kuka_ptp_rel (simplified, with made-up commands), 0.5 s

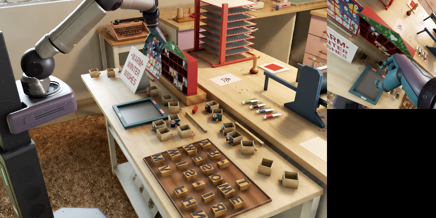R joints 33 51 59 77 130 -69 -134, 598 21 252, -46 14 -88, 84 -26 -48, 24, tips 15 20 124, 15 74 125, 7 43 74, -10 40 66, -21 39 60. Torso joints 755. Base. Camera -339 -1151 788, 57 66 -49, 75 -66 -3

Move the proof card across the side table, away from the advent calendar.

PTP_REL {A1 -0.34, A2 0.12, A3 -0.12, A4 -0.21, A5 -0.09, A6 -0.11, A7 0.14}
SET_base({forward 9.2, left 31.4, turn_left -0.01})
